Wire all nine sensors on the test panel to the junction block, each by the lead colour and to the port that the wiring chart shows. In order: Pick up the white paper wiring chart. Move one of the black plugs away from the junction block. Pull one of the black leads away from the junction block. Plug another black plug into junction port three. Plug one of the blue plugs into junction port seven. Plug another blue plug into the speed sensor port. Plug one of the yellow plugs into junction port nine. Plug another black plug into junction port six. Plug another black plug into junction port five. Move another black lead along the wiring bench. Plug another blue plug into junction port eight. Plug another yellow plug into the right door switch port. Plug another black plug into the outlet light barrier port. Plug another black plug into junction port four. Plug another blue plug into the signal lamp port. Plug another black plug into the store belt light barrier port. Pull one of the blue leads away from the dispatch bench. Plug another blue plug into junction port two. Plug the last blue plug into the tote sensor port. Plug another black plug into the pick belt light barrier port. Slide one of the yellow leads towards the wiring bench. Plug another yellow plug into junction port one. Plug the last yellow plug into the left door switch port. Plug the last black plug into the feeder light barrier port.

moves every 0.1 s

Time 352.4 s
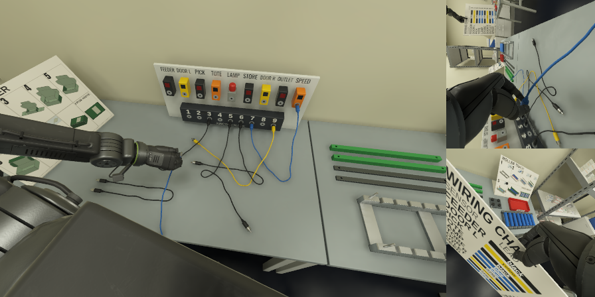C554 R690566214484598490581519556000t512534604i518543605m503543604r489541602l477541592e611529175 L465632334526576560408500540002t513471604i513450605m505462553r492465547l482465543e386545295 E523554

L523492507499519500500t501493498i501507498
L531490510500524500500t500495499i500505499m500500501
L539488512500528500500t500493498i500506498r500500501l500500501
L543487513499529500500t500492497i501508497
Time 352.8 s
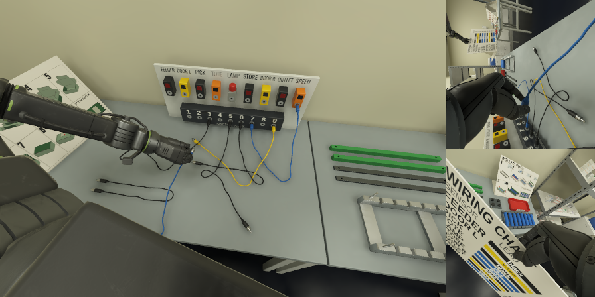C554 R690566214484598490581519556000t512534604i518544605m503543604r489541602l477541592e612529175 L475629337539576551421499561003t513471605i513449605m505462553r492464547l482465543e397539309 E523554

L538488510499526500500t501490497i502510497
L530490507500520499500t501489496i502511496r500499499l500500499
L517493504500512499500
Lt501488496i502512496m500500499
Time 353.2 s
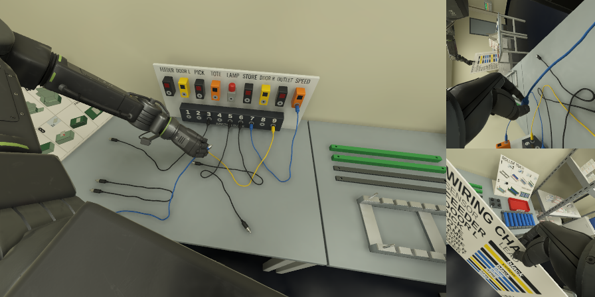C554 R689566214484598490581519556000t512534604i518544605m503543604r489541602l477541592e611529174 L486626339550577540438500579002t513471604i513450605m505462553r492464548l482465543e411533319 E523554

hold
hold
hold
hold
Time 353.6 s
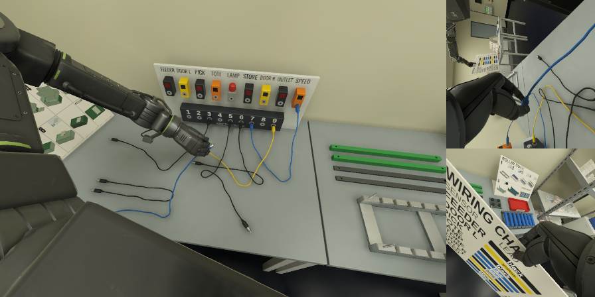C554 R690566214484598490581519556000t512534604i518543605m503543604r489541602l477541592e611529175 L487626340552577538440500580002t513471604i514450605m505462552r492464547l482465543e412533320 E523554

hold
L495498500
L489496502500499500500e492500494
L481494505500498500500e483501488
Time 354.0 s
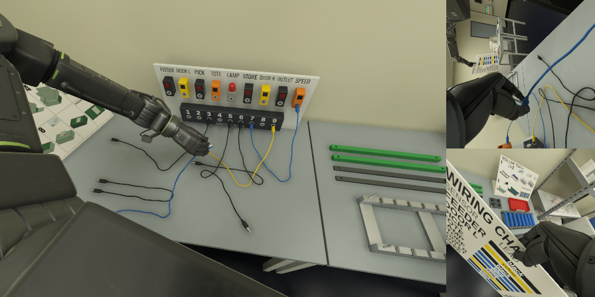C554 R689566214484598490581519556000t512534604i518544605m503543604r489541602l477541592e611529175 L486625340551577538440500580002t513471604i514450605m505462552r492464547l482465543e411533319 E523554

L474492506500496500500e476503482
L467492506500495500500e469507476
L463494505500494500500t501487496e464511470
L461498502500493500500e460520464
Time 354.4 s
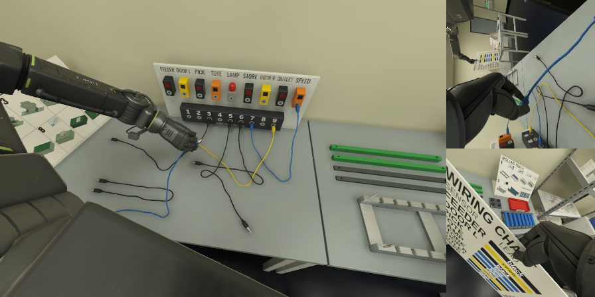C554 R689565214484598490581519556000t512534604i518544605m503543604r489541602l477541592e611529175 L478623342550577540437500577002t513471604i514450605m505462552r492464547l482465543e401534312 E523554

L463503498500492500500e459530460
L468509495500493500500e463538460
Rt501530483r501495497 L477513493500494500500e472538465
L485515492500495500500e487522481
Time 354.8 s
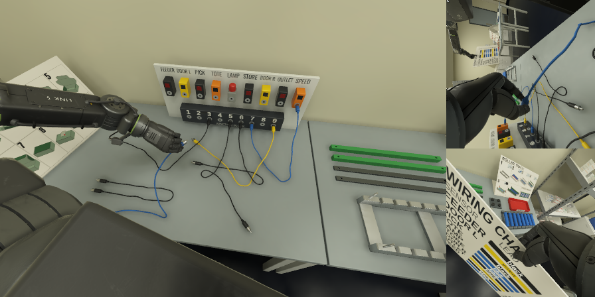C554 R690566214484598490581519556000t512534604i518543605m503543604r489541602l477541592e611529175 L465625342546577545430500571002t513471604i514450605m505462552r492464547l482465543e389546299 E523554

L494517492500496500500e492516490
L500518492500496500500e494524489
L503518493500497500500e491544479
L508520494500496500500e493562472
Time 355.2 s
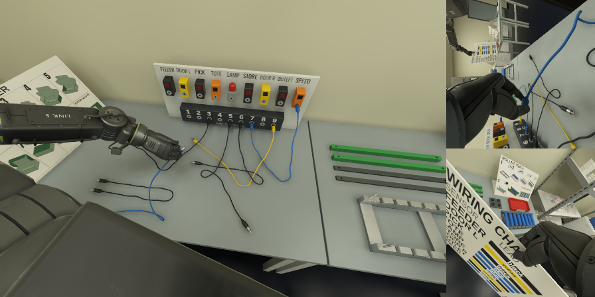C554 R690566214484598490581519556000t512534604i518544605m503543604r489541602l477541592e611529175 L464631339544577547427501568002t513471604i514450605m505462552r492464547l482465543e385554294 E523554

L519524494500496501500e501575472
L535528496500495501500e515583480
L553527500501495500500e530586489
L568521505501495500500e544582500
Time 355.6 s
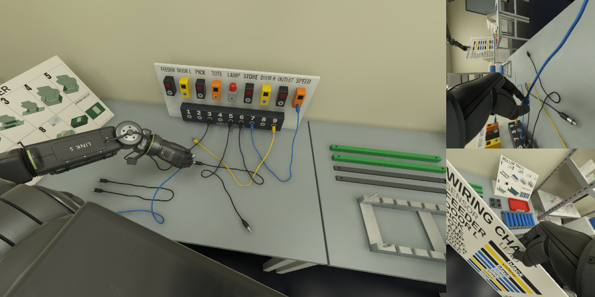C554 R690565214484598490581519556000t512534604i518544605m503543604r489541602l477541592e612529175 L475640338541577549424501564002t513471604i514450605m505462552r492464547l482465543e389582286 E523554

L579511508501495500500e556574509
L584500511501495500500e564563517
L584490511501494500500e568551521
L579482511501493500500e567539522
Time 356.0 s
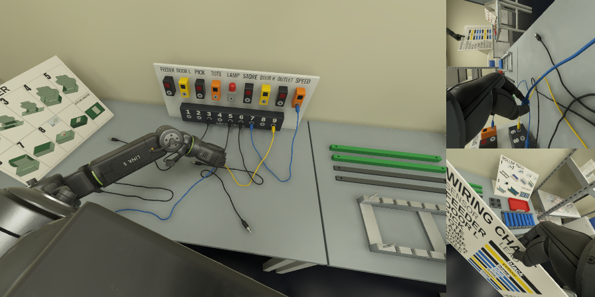C554 R690566214484598490581519556000t512534604i518544605m503543604r489541602l477541592e611529175 L502642341538577551420500560002t513471604i514450605m505462552r492464547l482465543e409605290 E523554

L570477510500491500500
L560475508500491500500t502488496
L548476506500492499500
Ri498478487m501493496r501496498 L536479504501493499500
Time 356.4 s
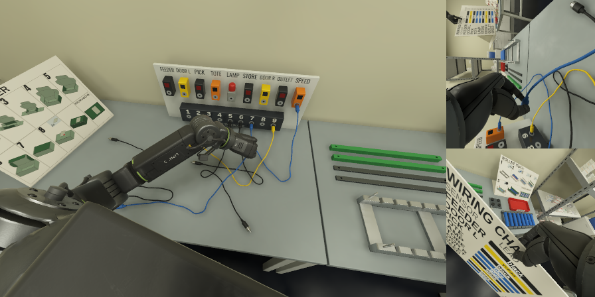C554 R689565214484598490581519556000t512534604i518544605m503543604r489541602l477541592e611529175 L524634344533577555414500552002t513471604i514450605m505462552r492464547l482465543e429613297 E523554

L523485503
L511491501
L503496500500499500500
Rm501494497
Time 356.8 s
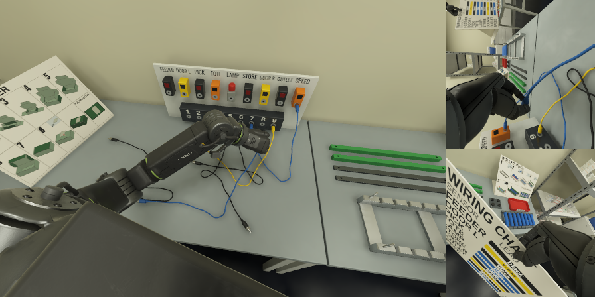C554 R689565214484598490581519556000t512534604i517544605m503543604r489541602l477541592e611529175 L531630345531577556412500548002t514471604i514450605m505462552r492464547l482465543e435614299 E523554

hold
hold
Rm500496498
hold
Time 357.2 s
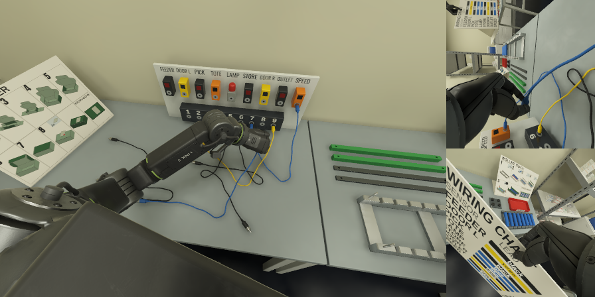C554 R689565214484598490581519556000t512534604i517544605m505543604r489541602l477541592e611529175 L531630345531577556412500548002t514471604i514450605m505462552r492464547l482465543e435614299 E523554

L498499499
hold
hold
L499500501
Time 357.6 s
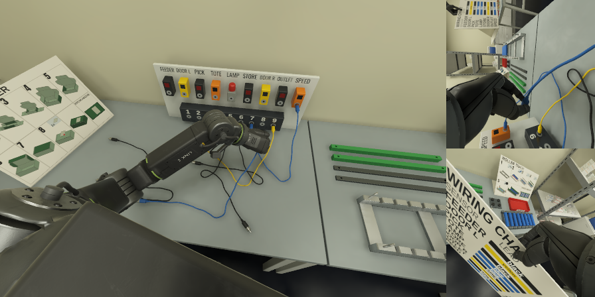C554 R689565214484598490581519556000t512534604i517544605m505543604r489541602l477541592e611529175 L531630345531577556412500548002t514471604i514450605m505462552r492464547l482465543e435614299 E523554

L501505508500497500500
L504511517500495499500
L508519530500491499500
L511525540501488499500
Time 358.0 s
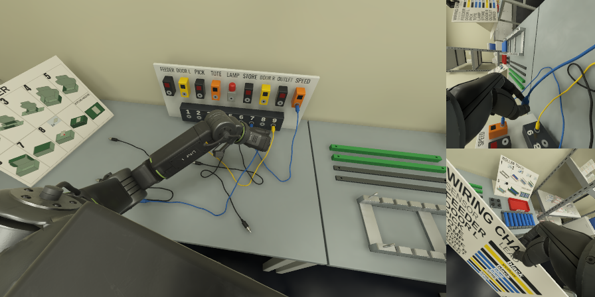C554 R689565214484598490581519556000t512534604i517544605m505543604r489541602l477541592e611529175 L532633350528577558410500544002t514471604i514450605m505462552r492464547l482465543e439614299 E523554

L513530547501486500500
L514532550501485500500
L514532550501484500500
L513530548501485500500
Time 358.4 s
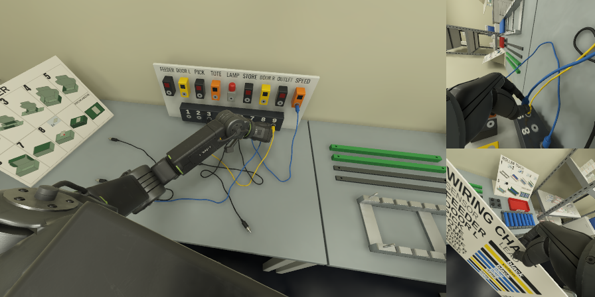C554 R689565214484598490581519556000t512534604i517544605m505543604r489541602l477541592e611529175 L537644367518577561404500528002t514471604i514450605m505462552r492464547l482465543e451614301 E523554

L511525539501487500500e534490512
L508518529501490500500e524488513
L504510517
hold
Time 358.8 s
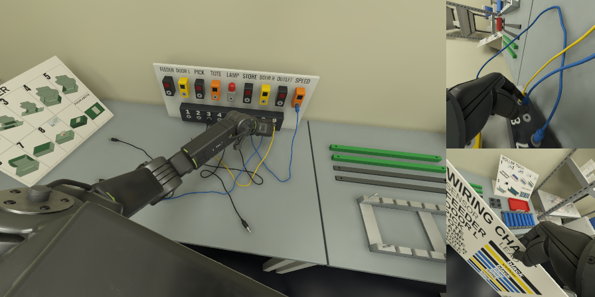C554 R689566214484598490581519556000t512534604i517544605m505543604r489541602l477541592e610529174 L540651378510577563401500516002t514471604i514450605m505462552r492464547l482465543e460611305 E523554

hold
hold
hold
hold
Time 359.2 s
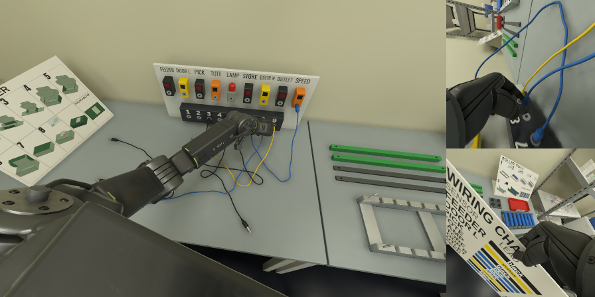C554 R689565214484598490581519556000t512534604i517544605m505543604r489541602l477541592e611529175 L541652379510576564401500515002t514471604i514450605m505462552r492464547l482465543e460610306 E523554

L499503503
Rt502530483m499495497 L499506506e504494507
L500509508e505492509
L499509508e505491510
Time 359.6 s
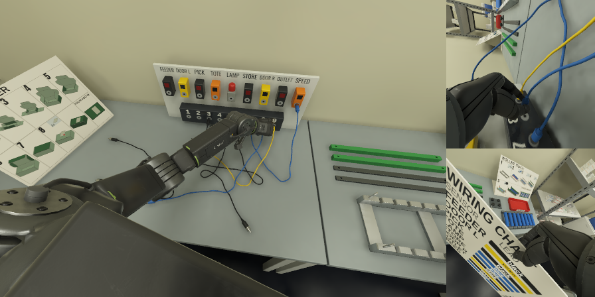C554 R689565214484598490581519556000t512534604i517544605m503543604r489541602l477541592e610529175 L541654381510576564401500515002t514471604i514450605m505462552r492464547l482465543e461609307 E523554

Rm501493496r501497498 L500506507
L500503506
L500501505
Rm500494497 L499500505
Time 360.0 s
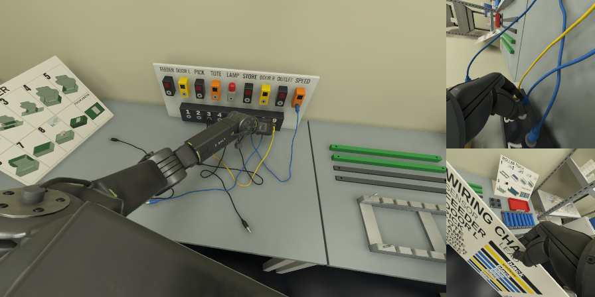C554 R689565214484598490581519556000t512534604i517543605m504543604r490541602l477541592e610529175 L542656383510576564401500515002t514471604i514450605m505462552r492464547l482465543e463607309 E523554

L499499505
L499499506
L499499506
L499499505
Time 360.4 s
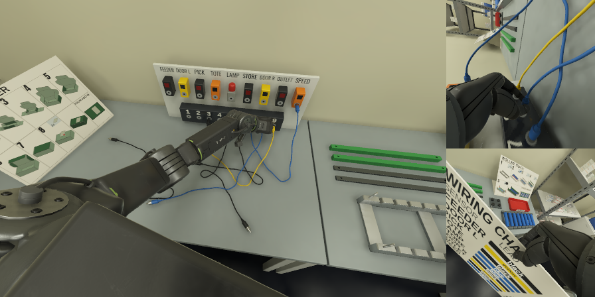C554 R689565214484598490581519556000t512534604i517544605m504543604r490541602l477541592e610529175 L542656385510576564401500515002t514471604i514450605m505462552r492464547l482465543e464605310 E523554

hold
hold
hold
Lt501484494i502515494m500500501
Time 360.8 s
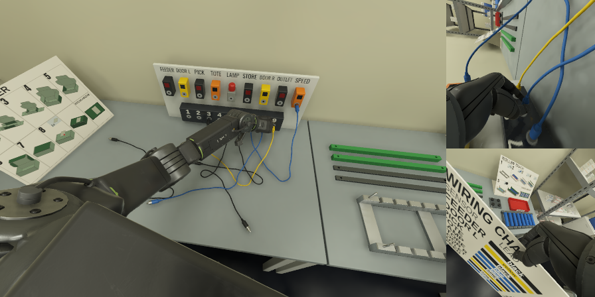C554 R689565214484598490581519556000t512534604i517544605m504543604r490541602l477541592e611529175 L542656386510576564401500515002t515471604i514450605m505462552r492464547l482465543e465605311 E523554

L498499502t502475488i504524488
L498499505t502470484i505529484
L497500508t502469483i505530483
L497500510t502470484
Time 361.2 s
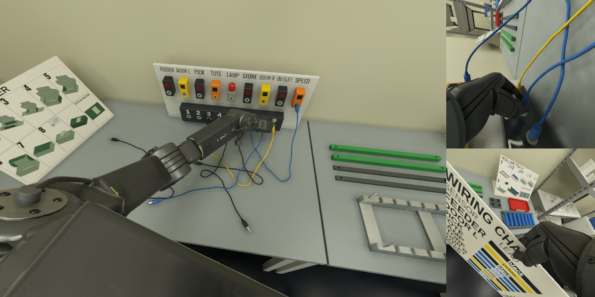C554 R689566214484598490581519556000t512534604i517544605m504543604r490541602l477541592e610529175 L542656387510576564401500515001t515469604i513450605m506462553r492464547l482465543e466604312 E523554

L496500511m500500499
L496500510
hold
hold
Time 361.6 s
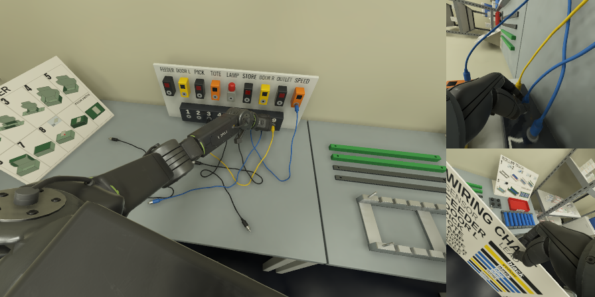C554 R689566214484598490581519556000t512534604i517544605m504543604r490541602l477541592e610529176 L542656389510576564401500516001t516469604i514450605m506462552r492464547l482465543e467603313 E523554

L497500505
hold
hold
L497500502
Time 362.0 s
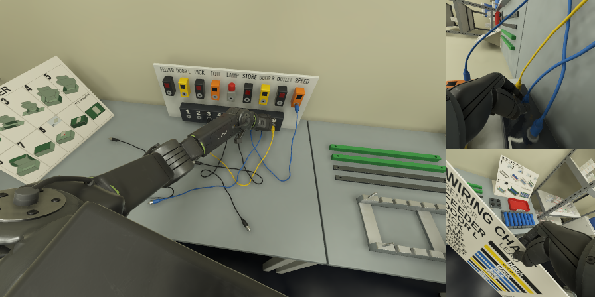C554 R689566214484598490581519556000t512534604i517544605m504543604r490541602l477541592e610529176 L542656389510576564401500516001t516469604i514450605m506462552r492464547l482465543e467603313 E523554

Rr500497499 L498500500
L499500497t500471485
L499499495
L499499495
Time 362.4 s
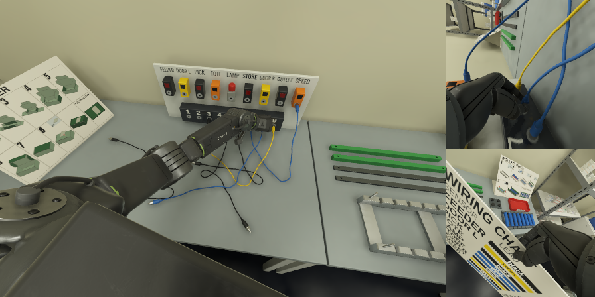C554 R689565214484598490581519556000t512534604i517544605m504543604r489542602l477541592e610529175 L542656387510576564401500515001t514469604i514450605m506462552r492464547l482465543e466604312 E523554

Lt501473486i505528485
Lt501477490i504524489l500499500
Lt502474487i505526486
Lt503471485i506529483
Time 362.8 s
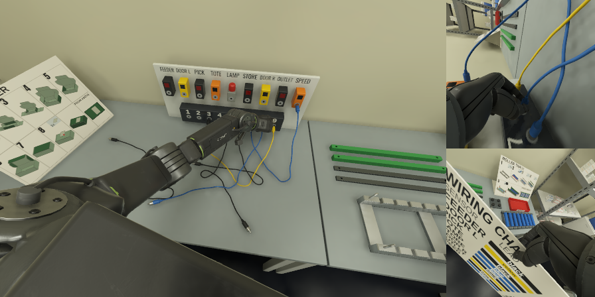C554 R689565213484598490581519556000t512534604i517544605m504543604r489541602l477541592e610529174 L542656387510576564401500515001t513470604i514450605m506462552r492464547l481465543e466604311 E523554

Lt503470484i506530482
L499498499t501484494i503517494
L500498501t501500500i501500500
L500498502t500501500i500499500
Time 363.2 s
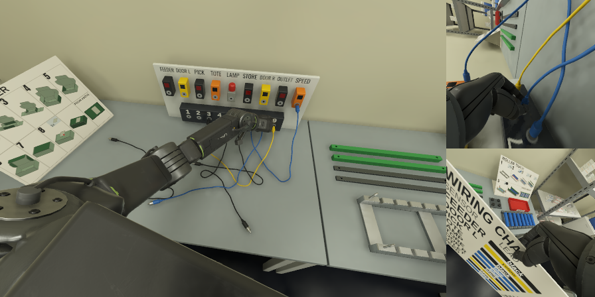C554 R689565213484598490581519556000t512534604i517544605m504543604r489541602l477541592e610529174 L542656387510576564401500515002t513471604i514450605m506462552r492464547l481464543e466604311 E523554

L500499502t500501500i500498500
Lt499501500i499498500
Lt499502500i500497500
Lt499507499i500494500m500501504r500502502l500500501
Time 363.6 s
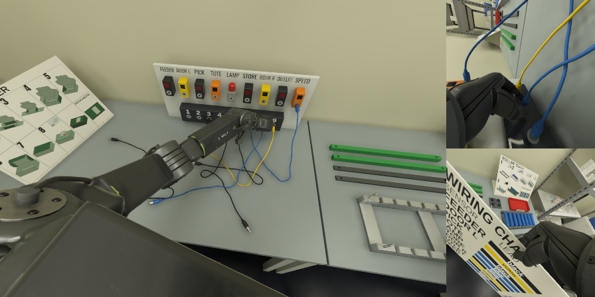C554 R689565214484598490581519556000t512534604i517544605m504543604r489541602l477541592e611529175 L542656388510576564401500515006t513473605i513447605m506462552r492464547l481464543e467603312 E523554

Lt499508499i499496500m500501503r500501502l501503503
L498494497t499505500m500500506r500502505l501502505
L496487492t500501500m500500505r500500504l500501503
L492480488500499499500m500500502r500501503l500500502
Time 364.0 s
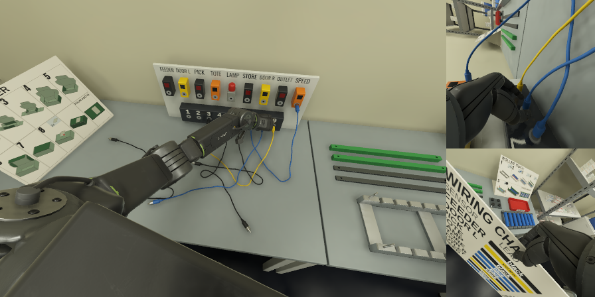C554 R689565214484598490581519556000t512534604i517544605m504543604r489541602l477541592e610529174 L542654387510576564401500515014t512480604i512443605m506463558r492466552l482467547e465604312 E523554

L484477486500498499500m500500502r500500502l500500501
L471478487500496500500m500500502l500500501
L455482489500493500500r500500502l500500501
L442485490499491500500m500500502l500500501e448510487
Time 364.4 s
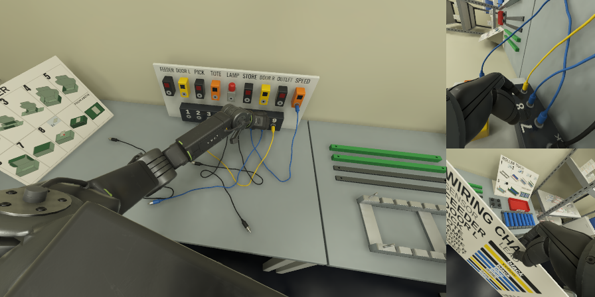C554 R689565214484598490581519556000t512534604i517544605m504543604r489541602l477541592e610529175 L534647383507576564401500511013t512479604i512443605m506463560r492466554l482467548e454608308 E523554

L434487491499490500500
L432487491499490500500m500500502r500500501l501501502
L431488491499490500500
L432488491499489500500
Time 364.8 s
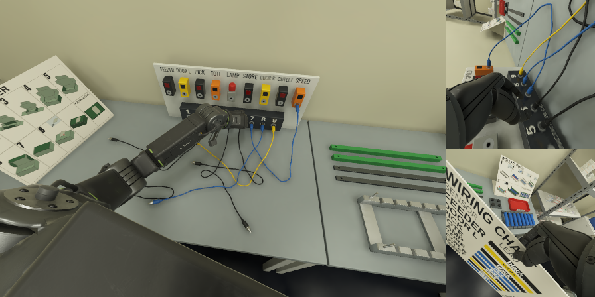C554 R689565214484598490581519556000t512534604i517544605m504543604r489541602l477541592e611529175 L512643380500577564400501499013t512479604i512443605m506463562r492466555l482467550e435610303 E523554

L431488492499489500500e449493480
L431487492499489500500
L431487492499489500500
L431487492499489500500
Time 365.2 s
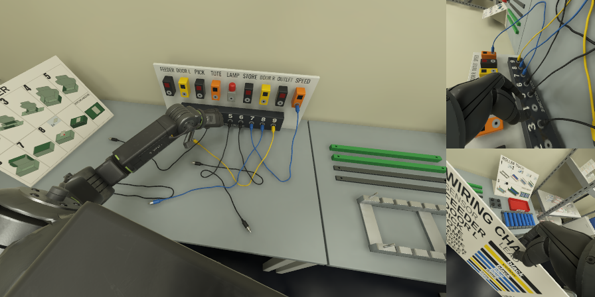C554 R689565214484598490581519556000t512534604i517544605m504543604r489541602l477541592e611529175 L489639378492577563401501487013t512479604i512443605m506463563r492466555l482468550e418608296 E523554

L431488491499489500500e454479477
L431488491499489500500e454475477
L431488492499489500500e456472477
L432488492499489500500e459470476
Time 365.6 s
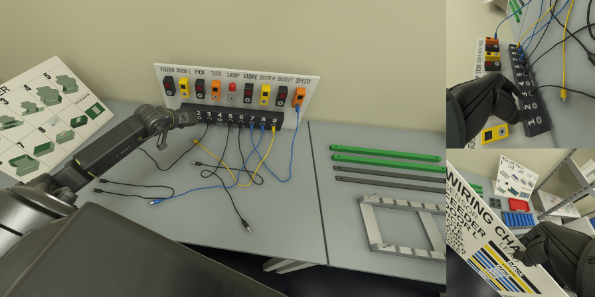C554 R690565214484598490581519556000t512534604i517544605m504543604r489541602l477541592e611529175 L466635375484578560403501474013t512479604i512443605m506463563r492466555l482468550e402600288 E523554

L432487492499489500500
L432487492499489500500
L432487492499489501500
L438489493499490501500e477475474
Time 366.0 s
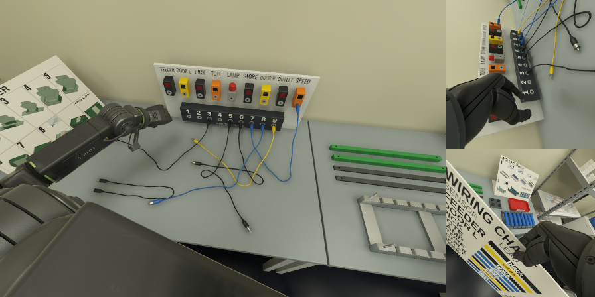C554 R690565214484598490581519556000t512534604i517544605m504543604r489541602l477541592e611529175 L444630372478579557407501462013t512479604i512443605m506463563r492466555l482468550e390590279 E523554

L448491494500492501500e484482478
L464494496500494500500e490488485
L479497498e495495491
Le499499497
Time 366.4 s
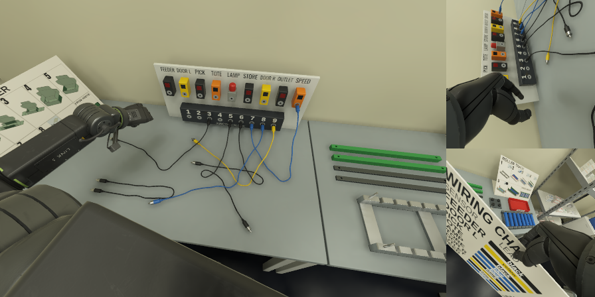C554 R690565214484598490581519556000t512534604i517544605m504543604r489541602l477541592e612529175 L430628371473579556410501456013t512479604i512443605m506463563r492466555l482468550e386585273 E523554

hold
hold
hold
hold
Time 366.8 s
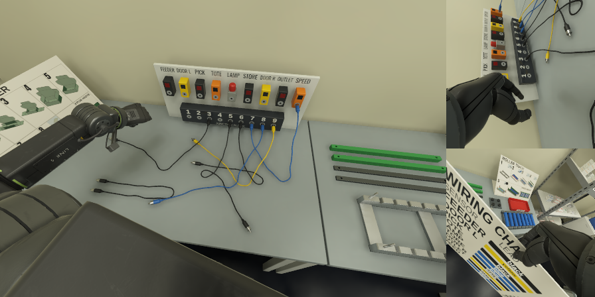C554 R690566214484598490581519556000t512534604i517544605m504543604r489541602l477541592e611529175 L430628371473579555411501455013t512479604i512443605m506463563r492466555l482468550e386585273 E523554

L502500499501501499500
L511500499503505496500
L523499499506509492500e504509498
L536496500511513488500e508515497
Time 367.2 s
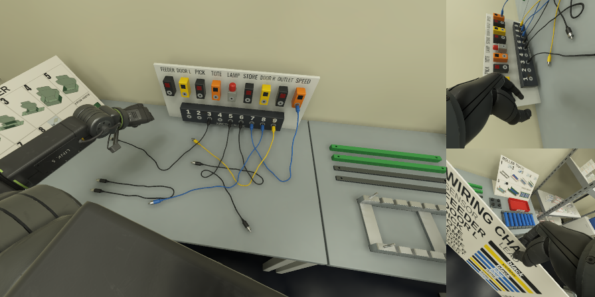C554 R690565214484598490581519556000t512534604i517544605m504543604r489541602l477541592e611529175 L433628371478578558409505459013t512479604i512443605m506463563r492466555l482468550e386586272 E523554

L547490502518515484500e512522496
L554482504524514480500e515525496
L555473507530509477500e518529497
Rt502529484m500493496r501496498 L549467510534501475500e522531498
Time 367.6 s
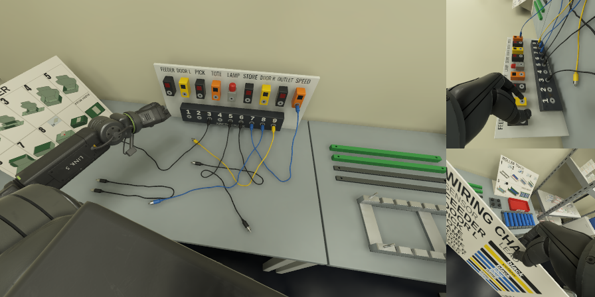C554 R690566214484598490581519556000t512534604i517544605m504543604r489541602l477541592e611529175 L449624372501567574407528476013t512479604i512443605m506463563r492466555l482468550e391594271 E523554

L538466513534490476500e526533500
L524472516529478479500e531533502
L513485515520468484500e536535505
L507503512507462491500e540535506
